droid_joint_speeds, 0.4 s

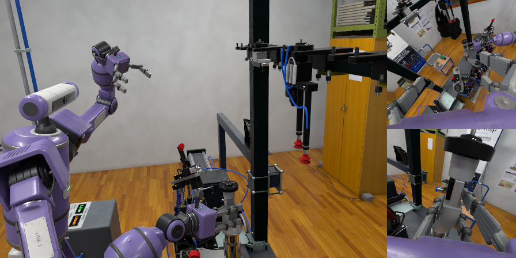R joints 25 57 -15 110 -128 24 7, 650 -214 1138, 86 48 -20, 49 -87 0, 35. L joints 66 90 20 117 -63 92 12, 358 220 1554, 64 -54 -54, -72 -68 -17, 128. Torso joints 537. Camera 448 -1118 1718, 9 95 -29, 99 -12 -6

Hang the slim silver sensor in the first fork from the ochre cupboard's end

[0.01, 0.03, -0.03, -0.01, 0.05, -0.03, -0.03, 1.00, 0.00, 0.00, 0.00, 0.00, 0.00, 0.00, 0.00, 0.00, 0.000]
